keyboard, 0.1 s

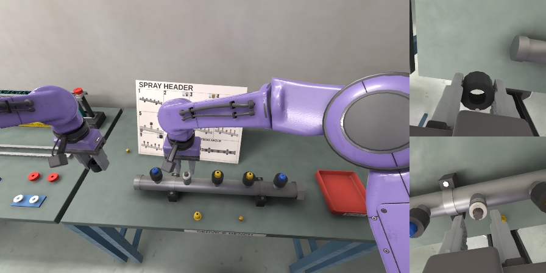R -59 483 329, 0 100 0, 100 0 -8, 32. L -313 445 319, 0 100 0, 100 0 -8, 37. Base. Head 5 46. Camera 628, 0 72 69, 100 0 0

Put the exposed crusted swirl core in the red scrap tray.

R> f6 L> x10
